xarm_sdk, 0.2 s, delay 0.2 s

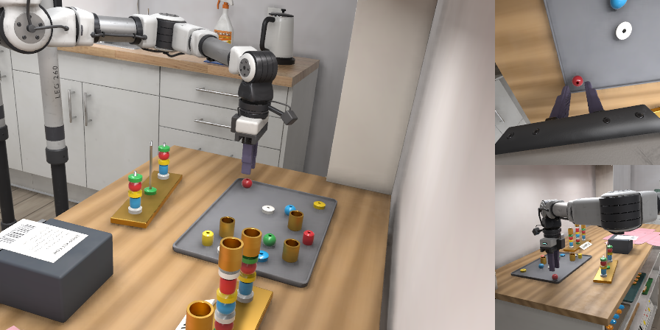R 688 235 58, 0 1 -100, 27 -96 -1, 28. Base. Camera 1141 -587 436, -45 81 -37, 85 52 9
arm.set_servo_cartesian([688.1, 234.9, 58.2, -179.3, 0.0, 15.9])
arm.set_gripper_position(215)
base.move(0.0, 0.0, 0.0)

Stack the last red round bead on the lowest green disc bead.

arm.set_servo_cartesian([688.7, 235.4, 27.0, -179.3, 0.0, 15.9])
base.move(-0.3, 0.1, 0.0)
